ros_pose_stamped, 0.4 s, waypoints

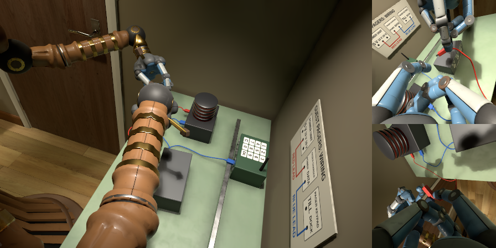R 595 -98 236, 30 57 -76, -93 34 -11, 0, tips 0 34 114, 11 -1 178, 0 -8 140, -11 -1 178. L 660 -29 231, 0 -93 -37, -96 -11 26, 0, tips 0 -35 115, 22 0 179, 0 7 140, -22 0 179. Base. Camera 318 -643 832, 42 55 -72, 86 -49 13
right_pose: {position: {x: 0.5953, y: -0.0977, z: 0.2364}, orientation: {x: -0.553, y: 0.758, z: 0.155, w: 0.307}}
right_gripper: {position: 0.0000}
right_thumb: {thumb_x: 0.0000, thumb_y: 0.0341, thumb_z: 0.1145}
right_index: {index_x: 0.0107, index_y: -0.0007, index_z: 0.1781}
right_middle: {middle_x: 0.0000, middle_y: -0.0076, middle_z: 0.1397}
right_ring: {ring_x: -0.0106, ring_y: -0.0008, ring_z: 0.1780}
left_pose: {position: {x: 0.6596, y: -0.0288, z: 0.2314}, orientation: {x: 0.664, y: -0.495, z: 0.335, w: 0.449}}
left_gripper: {position: 0.0000}
left_thumb: {thumb_x: 0.0000, thumb_y: -0.0352, thumb_z: 0.1150}
left_index: {index_x: 0.0219, index_y: -0.0001, index_z: 0.1788}
left_middle: {middle_x: 0.0000, middle_y: 0.0069, middle_z: 0.1398}
left_ring: {ring_x: -0.0219, ring_y: -0.0003, ring_z: 0.1793}
base: {forward: 0.0000, left: 0.0000, turn_left: 0.000}

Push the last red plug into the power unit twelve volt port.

right_pose: {position: {x: 0.5502, y: -0.1182, z: 0.1999}, orientation: {x: -0.520, y: 0.814, z: 0.064, w: 0.249}}
right_thumb: {thumb_x: 0.0000, thumb_y: 0.0332, thumb_z: 0.1191}
right_index: {index_x: -0.0013, index_y: -0.0007, index_z: 0.1711}
right_middle: {middle_x: 0.0000, middle_y: -0.0126, middle_z: 0.1306}
right_ring: {ring_x: 0.0014, ring_y: -0.0008, ring_z: 0.1710}
left_pose: {position: {x: 0.6564, y: -0.0990, z: 0.2081}, orientation: {x: 0.722, y: -0.474, z: 0.223, w: 0.451}}
left_thumb: {thumb_x: 0.0000, thumb_y: -0.0332, thumb_z: 0.1191}
left_index: {index_x: 0.0224, index_y: -0.0005, index_z: 0.1791}
left_middle: {middle_x: 0.0000, middle_y: 0.0131, middle_z: 0.1305}
left_ring: {ring_x: -0.0221, ring_y: -0.0002, ring_z: 0.1793}
